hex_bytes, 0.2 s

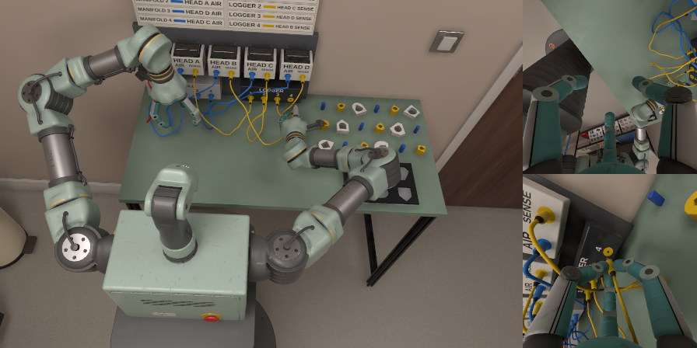R 159 1089 946, 0 26 97, -9 96 -26, 7, tips 0 -10 146, 12 6 146, -9 5 146. L -176 865 725, 17 98 -1, 3 0 100, 74, tips 0 45 147, 39 -22 147, -39 -23 147. Base. Camera 2035, 4 85 53, 100 -5 0

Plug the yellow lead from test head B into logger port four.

7F0831871800800800FFF80080080080080080080F7D27F38008008008008008007AD800800800800800800800800800800800800
